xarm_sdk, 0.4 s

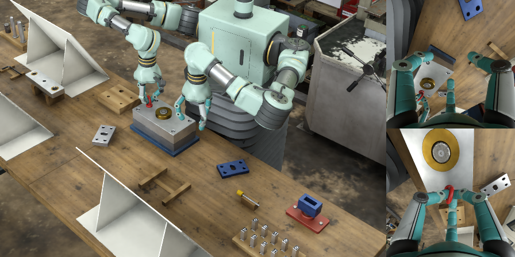R 347 -182 119, 3 -1 -100, 66 -75 2, 3, tips 0 -9 143, 7 5 142, -6 9 143. L 384 50 164, 0 0 -100, 57 82 0, 76, tips 0 46 147, 40 -23 147, -40 -23 147. Camera 1532 830 1243, -64 -44 -63, -57 82 1
right.set_servo_cartesian([346.6, -182.1, 118.8, 178.8, -0.9, 41.7])
right.set_gripper_position(16)
right.move_thumb(0.0, -8.7, 143.2)
right.move_index(6.8, 5.3, 142.5)
right.move_middle(-5.7, 8.9, 143.2)
left.set_servo_cartesian([383.6, 49.8, 163.9, -180.0, 0.2, 145.1])
left.set_gripper_position(456)
left.move_thumb(0.0, 45.7, 146.8)
left.move_index(40.0, -23.1, 146.8)
left.move_middle(-40.4, -23.1, 146.7)

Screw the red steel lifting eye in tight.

right.set_servo_cartesian([344.9, -180.5, 120.0, 180.1, -1.2, -14.0])
right.set_gripper_position(11)
right.move_thumb(0.0, -9.7, 145.0)
right.move_index(8.4, 4.7, 144.2)
right.move_middle(-7.9, 4.5, 143.7)
left.set_servo_cartesian([383.5, 50.3, 163.7, -180.0, 0.2, 145.1])
left.set_gripper_position(454)
left.move_thumb(0.0, 45.2, 146.8)
left.move_index(40.4, -23.7, 146.6)
left.move_middle(-40.7, -23.4, 146.7)
